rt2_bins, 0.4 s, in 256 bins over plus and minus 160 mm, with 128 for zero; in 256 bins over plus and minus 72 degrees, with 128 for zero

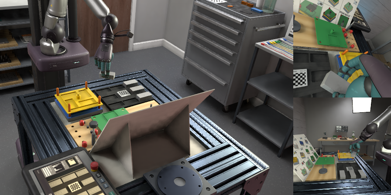R 466 119 966, 0 0 -100, 79 -61 0, 28, tips 15 23 124, 24 66 126, 6 66 125, -10 43 56, -22 41 51. Base. Camera 1597 -443 1643, -69 49 -53, 53 84 9

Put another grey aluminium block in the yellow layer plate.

0 136 98 128 128 128 101 220 128 128 128 128 128 128 128 128 128 128 128 128 128 128 128 128 128 128
